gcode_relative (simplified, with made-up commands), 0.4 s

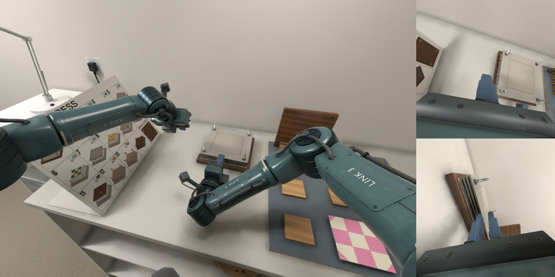R 555 -153 58, 88 -48 -8, 7 -4 100, 13. L 665 -36 140, 55 -34 -76, -44 -90 9, 0. Base. Head -12 38. Camera 114 -17 509, 77 -16 -61, -20 -98 0

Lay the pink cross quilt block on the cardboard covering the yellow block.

T1 G91 G1 X-2.2 Y1.3 Z-0.5
